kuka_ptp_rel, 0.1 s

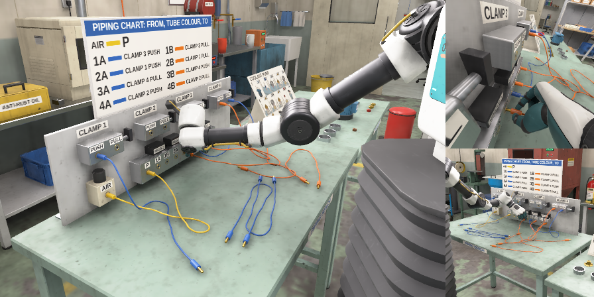R joints 42 16 39 -33 -79 131, 554 -531 62, 37 -26 -89, -59 -81 0, 1, tips 16 36 124, 16 57 125, 7 45 62, -10 43 56, -22 42 51. Torso joints 389. Base. Camera 442 558 528, 0 -92 -38, -100 0 1

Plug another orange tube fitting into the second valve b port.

PTP_REL {A1 0.56, A2 0.03, A3 -1.21, A4 -0.15, A5 0.61, A6 0.27}
GRIP(0.0)
